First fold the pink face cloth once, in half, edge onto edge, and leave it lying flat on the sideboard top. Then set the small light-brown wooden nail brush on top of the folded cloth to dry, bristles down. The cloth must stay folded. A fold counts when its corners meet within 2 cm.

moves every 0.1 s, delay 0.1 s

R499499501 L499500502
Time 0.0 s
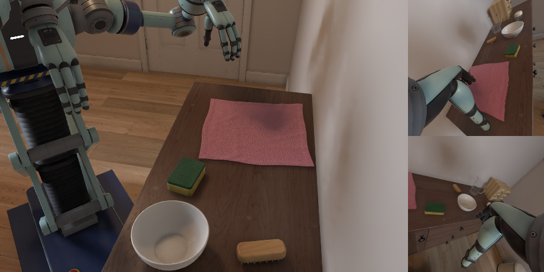C538 R431594405500600500553500415096t515488623i521606624m504606625r487607622e350557381 L509607490501600500446500584096t515512623i521394624m504394625r487393622e477614569

L499499501
L499499500
L500499499
L500499497
L500500495499500501500e508493494
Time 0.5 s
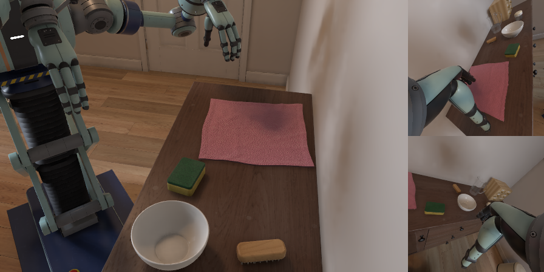C538 R431594405500600500553500415096t515488623i521606624m504606625r487607622e350557381 L509607489501600500446500584096t515512623i521394624m504394625r487393622e477614569

L500500494e509494492
L500500492499500501500e509493492
L500500491e510491490
L500500489499500501500e510491491
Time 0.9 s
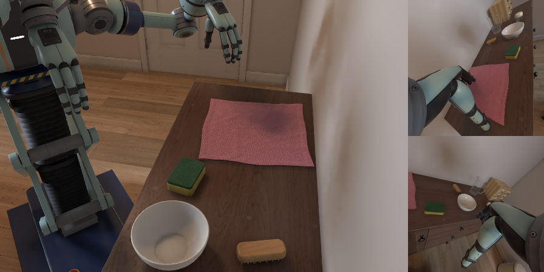C538 R431594405500600500553500415096t515488623i521606624m504606625r487607622e350557381 L510607486500600499446500584096t515512623i521394624m504394625r487393622e479614567

L501500488499500501500e511489490
L501500487499500501500e511489490
L501500487499500501500e511489489
L501500486499500501500e511488489
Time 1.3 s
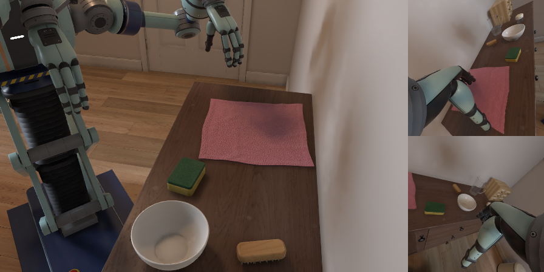C538 R431594405500600500553500415096t515488623i521606624m504606625r487607622e350557381 L510608481498600498446500584096t515512623i521394624m504394625r487393622e482614564

L501499485e511487490
L501499485499499501500e512485487
L502499485e511485489
L502499485500498500500e511484489
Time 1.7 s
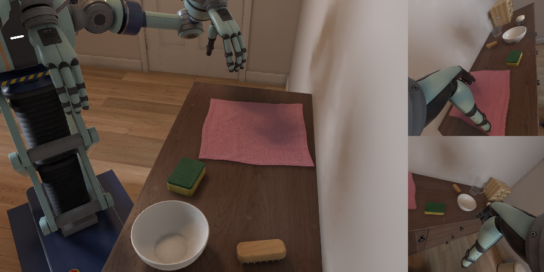C538 R431594405500600500553500415096t515488623i521606624m504606625r487607622e350557381 L511608474497600498445500584096t515512623i521394624m504394625r487393622e485612559

L502499486e511481488
L503499487500498500500e510482490
L504499488500497500500e509482492
L504499490500496499500e508482492
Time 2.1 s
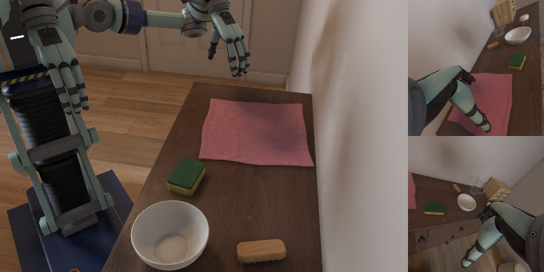C538 R431594405500600500553500415096t515488623i521606624m504606625r487607622e350557381 L513608467496600498443499582096t515512623i521394624m504394625r487393622e489609555

L505499491501496498500e508483491
L507500493501496498500e508483490
L509500496501495499500e507485492
L510501499501494499500e505485495
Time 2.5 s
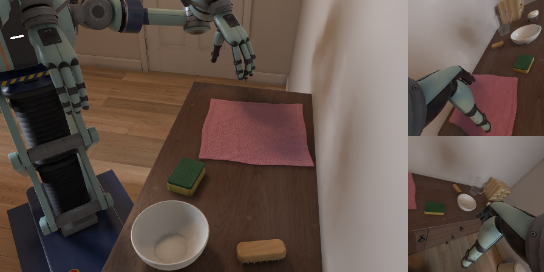C538 R431594405500600500553500415096t515488623i521606624m504606625r487607622e350557381 L516607462498600500438499579096t515512623i521394624m504394625r487393622e492604551

L511500501501493498500e504476498
L512500502500493498500e502469504
L513499504500493497500e503484498
L515498505499492497500e506503487
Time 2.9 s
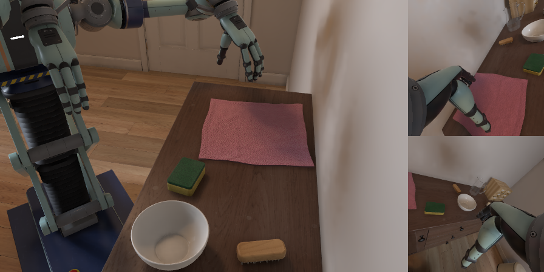C538 R431594405500600500553500415096t515488623i521606624m504606625r487607622e350557381 L521608460499600502431498572096t515512623i521394624m504394625r487393622e492591554

L515500505500492498500e508511485
R500500501 L516502507500492498500e507507487
L516501510500491498500e506506489
L517501512500491498500e505504491
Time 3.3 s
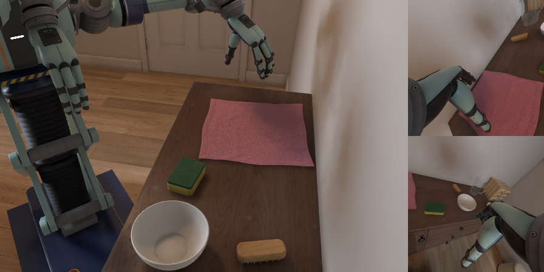C538 R431594405500600500553500415096t515488623i521606624m504606625r487607622e350557381 L528607462502600502423500564096t515512623i521394624m504394625r487393622e492587555

Re499504498 L517502514500491498500e504502492
L517503515500491499500e503504494
L517503515499491499500e503505494
L516504516499491499500
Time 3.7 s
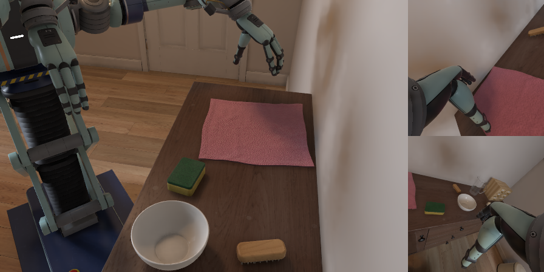C538 R431594405500600500553500415096t515488623i521606624m504606625r487607622e350557381 L535608467504600503415502553096t515512623i521394624m504394625r487393622e490586557

L515505517499491499500
L515505518500491499500
L514505517499492499500
L512506516499493500500e504508494
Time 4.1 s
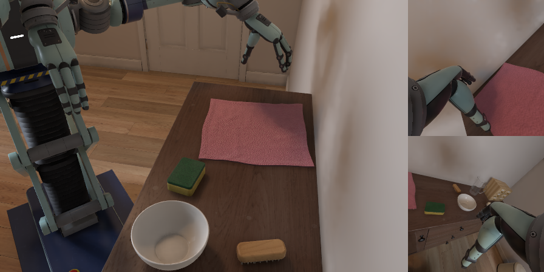C538 R431594405500600500553500415096t515488623i521606624m504606625r487607622e350557381 L542610473504600502409503541096t515512623i521394624m504394625r487393622e489584560

L511507517499493500500e504508495
L510507516499493500500e505508494
L510505514499494499500e505506494
Re501505497 L508506513499495500500e506513492
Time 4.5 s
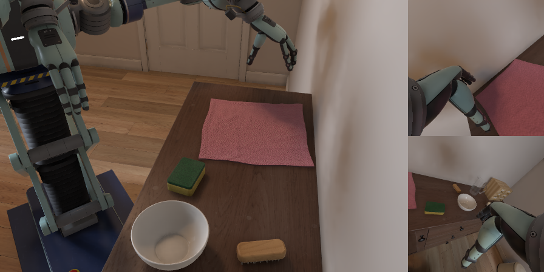C538 R431594405500600500553500415096t515488623i521606624m504606625r487607622e350557381 L548613479504600501405503531096t515512623i521394624m504394625r487393622e487583563

L507506512499495500500e506513493
L507506512499495500500e506511492
Re501506497 L507507512499495500500e505508492
L505505509499496501500e505504492
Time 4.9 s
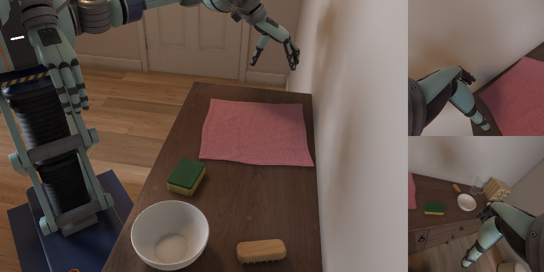C538 R431594405500600500553500415096t515488623i521606624m504606625r487607622e350557381 L551616483504600500403504525096t515512623i521394624m504394625r487393622e486586564

L503502506499497500500e506501492
L501504506500498500500e506500492
L501502505e506501492
L501500503499499500500e507500491
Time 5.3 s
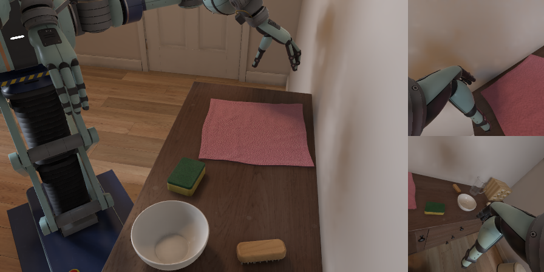C538 R431594405500600500553500415096t515488623i521606624m504606625r487607622e350558381 L553618486504600500402504520096t515512623i521394624m504394625r487393622e486587565

Le507499490
hold
hold
hold
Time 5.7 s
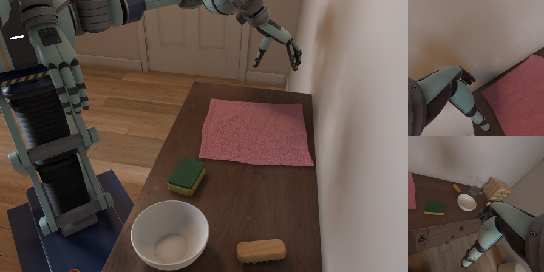C538 R431594405500600500553500415096t515488623i521606624m504606625r487607622e350557381 L553618487504600499402504520096t515512623i521394624m504394625r487393622e485587565

hold
hold
L498499502
L498498503
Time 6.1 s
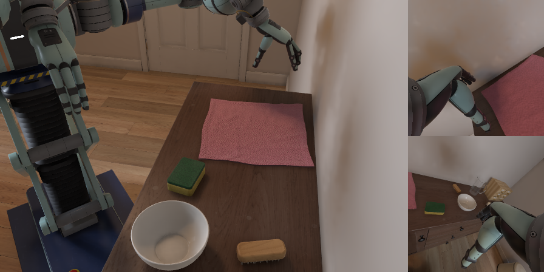C538 R431594405500600500553500415096t515488623i521606624m504606625r487607622e350557381 L553618487504600499402504520096t515512623i521394624m504394625r487393622e485587565

hold
L499499501
hold
L500500500t500499500i500501500m500501500r500502500
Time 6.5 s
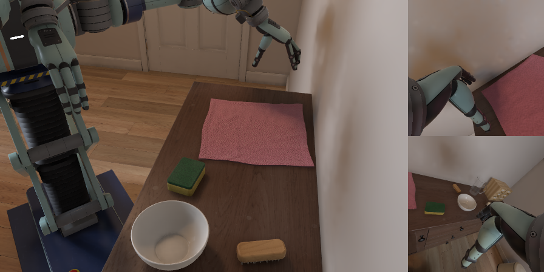C538 R431594405500600500553500415096t515488623i521606624m504606625r487607622e350557381 L553618487504600499402504520096t515512623i521394624m504394625r487393622e485588566

L503503501t500496501i500504501m500505500r500505500
L506506501500499500500t500492501i500507501m500508500r500508500
L509509501500498500500t500490501i500509501m500510500r500509500
L510511500500498500500t500490500i500510500m500510500r500510500
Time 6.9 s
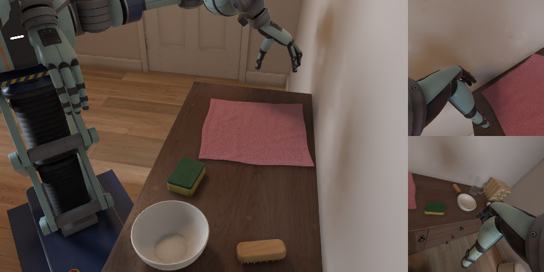C538 R431594405500600500553500415096t515488623i521606624m504606625r487607622e350557381 L555620487503600499402504519090t515506624i521401625m504400625r488400622e485587565

L512513500500498500500t500490500i500510500m500511500r500510500
L513515500500498500500t500490500i500510500m500511500r500511500
L514516500500498500500t500489500i500510500m500511500r500511500
L514517500500498500500t500489500i500511500m500511500r500511500
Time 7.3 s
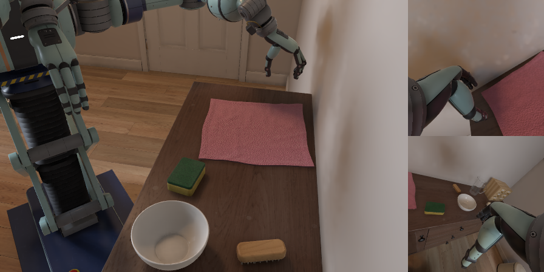C538 R431594405500600500553500415096t515488623i521606624m504606625r487607622e350557381 L560626487503600499401503516064t515493624i521414626m504414625r488414622e487587563

L512517500500497499500t500499500i500502500m500503500r500505500
L511516500500497499500t500495500i500502500m500501500r500505500
L510515500t500501500i500501500m500501500r500501500
L509514500500499500500t500497500i500505500m500505500r500503500
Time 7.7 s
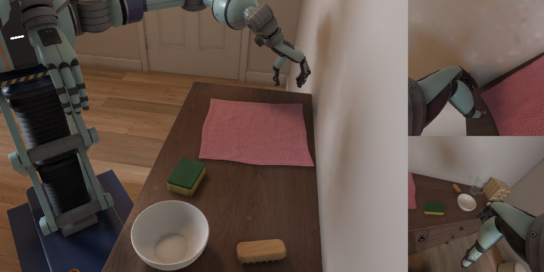C538 R431594405500600500553500415096t515488623i521606624m504606625r487607622e350557381 L566633486503600500401503512050t515486624i521420626m504420625r488423622e489588560

L508513501500498500500t500496500i500505500
L507511501t500493499m500501499r500502500
L505508500t499500500m500501500
L503507501t500499500
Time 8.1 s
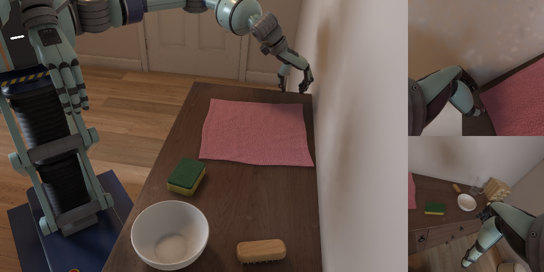C538 R431594405500600500553500415096t515488623i521606624m504606625r487607622e350557381 L569639486503600500401503510041t515481624i521425626m504425625r488425622e490588557

L501504501t500495499i500504499m500502500
L500501501t500499500i500500499m500501500
Li500499500
hold
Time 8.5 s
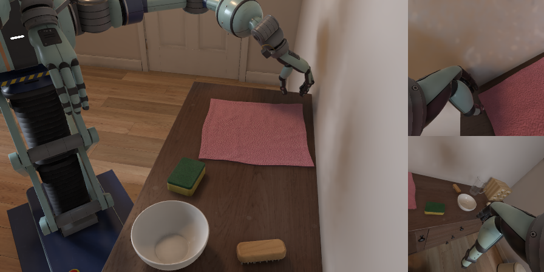C538 R431594405500600500553500415096t515488623i521606624m504606625r487607622e350557381 L570640486503600500401503510038t515479624i521427625m504426625r488425622e491588556

L499500501
L500506501500499500500
L501514500500497500500
L501520499500497499500
L500521499499497499500
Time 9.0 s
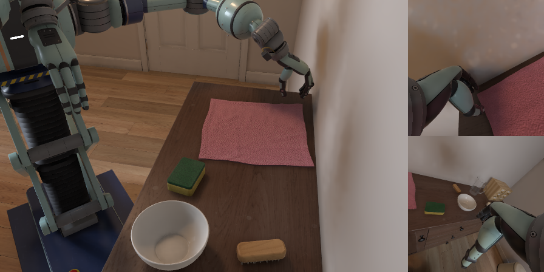C538 R431594405500600500553500415096t515488623i521606624m504606625r487607622e350557381 L570643486503600500400503508040t515481624i521426625m504426625r488425622e491589555

L499515499
L499508501
L499503501
L500503501
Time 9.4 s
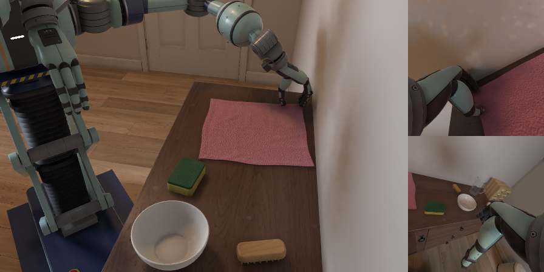C538 R431594405500600500553500415096t515488623i521606624m504606625r487607622e350557381 L571650485504600499400504506040t515481624i521426625m504426625r488425622e492590554

L500503501
L499503501
L499503502
Lm500499500
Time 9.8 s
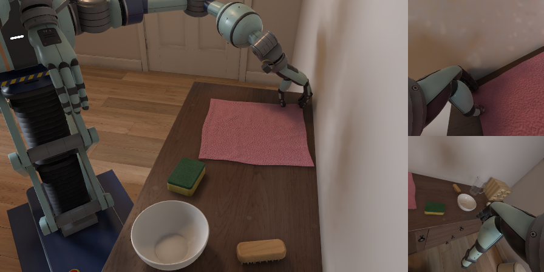C538 R431594405500600500553500415096t515488623i521606624m504606625r487607622e350557381 L571651485504600499400504506040t515481624i521426625m504426625r488425622e492590554

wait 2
L499503501t500497500i500503500m500503500r500503500
L498503501t500496500i500505500m500504500r500505500
L497503502i500505500m500504500r500505500
L497503502t501496500i500505500m500504500r500505500
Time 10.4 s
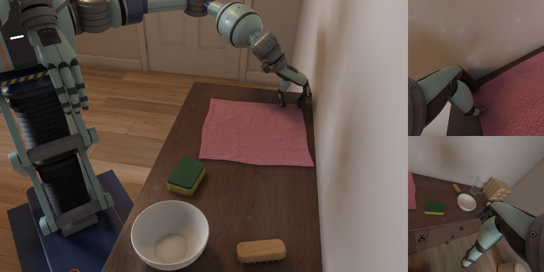C538 R431594405500600500553500415096t515488623i521606624m504606625r487607622e350557381 L570651485504600499400504506035t514479624i521429625m504429625r488429622e492590554

L497503502t501496500i500505500m500504500r500505500
L497503502i500505500m500504500r500505500
L497503502t500496500i500505500m500504500r500505500
L497503502t500496500i500505500m500504500r500505500
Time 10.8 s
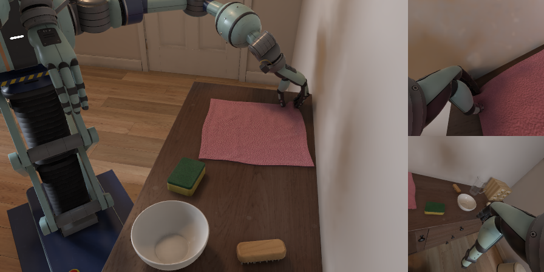C538 R431594405500600500553500415096t515488623i521606624m504606625r487607622e350557381 L569651485504600499400504506026t515475624i521435626m504434625r488435622e492590555

L497503502i500506500m500504500r500505500
L497503502t500496500i500506499m500504500r500505500
L497503502t500496500i500506499m500504500r500505500
L497503502t500496500i500505500m500504500r500505500
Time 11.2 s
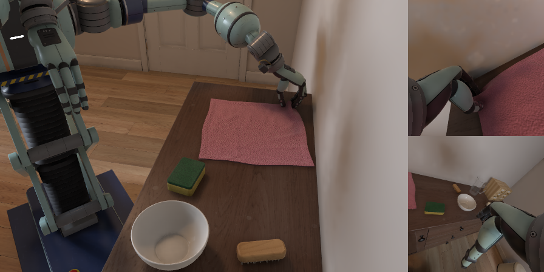C538 R431594405500600500553500415096t515488623i521606624m504606625r487607622e350557381 L568651485504600499400504506017t515472624i521442625m504439625r488441622e491590555

L497503502t500496500m500504500r500505500
L497504502t500496500i500505500m500504500r500505500
Lt500496501i500506500m500504501r500505500
L498503502t500495500i500506499m500504500r500506500
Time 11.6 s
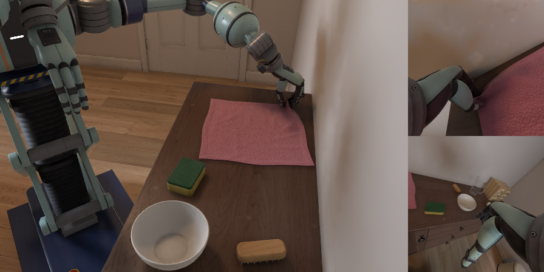C538 R431594405500600500553500415096t515488623i521606624m504606625r487607622e350557381 L568651485504600499400504506008t515468624i521446626m504444625r488448622e491589556

Lt500494500i500507498m500504500
Lt500493499m500505500
L499504502t500497499i500503499m500505500
Lm500506499
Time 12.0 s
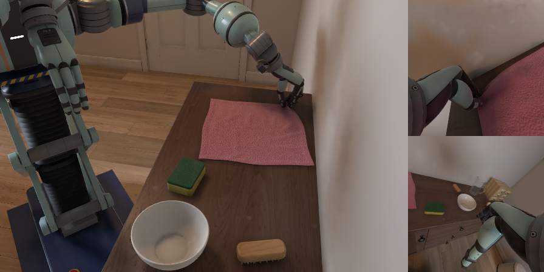C538 R431594405500600500553500415096t515488623i521606624m504606625r487607622e350557381 L567651485504600499400504506004t515467625i522449626m504447626r488453622e491589556

Lt500493499i499505499m500502499
Lt501485496i499508497m500503498
L498498501t502478493i498512495m500504497
L495493502t502476492i498514494m500506497
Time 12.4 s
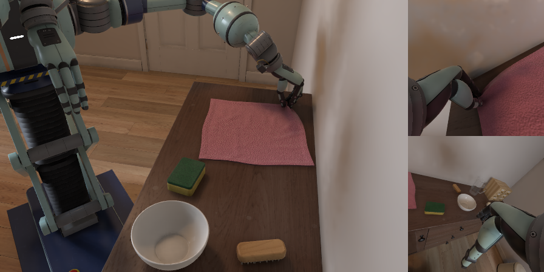C538 R431594405500600500553500415096t515488623i521606624m504606625r487607622e350557381 L567651485504600499400504506002t515466625i522449626m504448626r488453622e491589556

L490485504
L482474505500500500500t503478492
L475466505500501501500t503478492i500515494
L468467507
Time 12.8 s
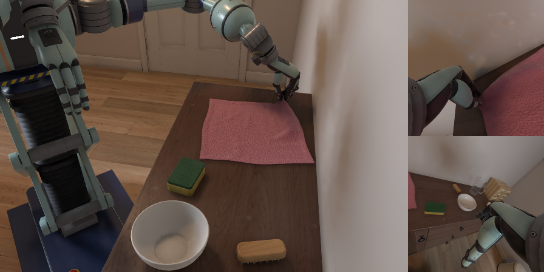C538 R431594405500600500553500415096t515488623i521606624m504606625r487607622e350557381 L562643486504600499400504506001t514465625i520448626m503448626r488453622e489589559

L463473508501501502500
L458485509501502502500
L454497510
L453509510500501502500
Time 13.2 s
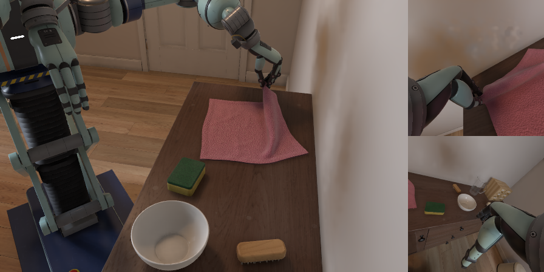C538 R431594405500600500553500415096t515488623i521606624m504606625r487607622e350557381 L546635489502600500400502508000t516464625i524449626m503450625r488453622e484587568

L455516510500501502500
L459520509501502502500
L464519508e498503503
L472515506
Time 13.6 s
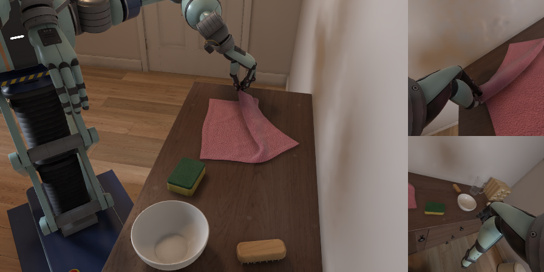C538 R431594405500600500553500415096t515488623i521606624m504606625r487607622e350557381 L528641492501600501401500510000t516464625i524449626m503450625r488453622e477586576

L480510505
L490505504
L497502502500500501500
hold
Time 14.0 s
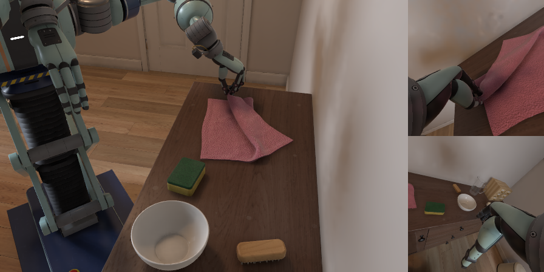C538 R431594405500600500553500415096t515488623i521606624m504606625r487607622e350558381 L521645494500600501401500510000t516464625i524449626m503450625r488453622e474586579

hold
hold
L500499501500500502500
L500499501500500504500t501483494i497510496m501501498r499496500
L501499501500500504500t499498498i499495500m500489500r499488501
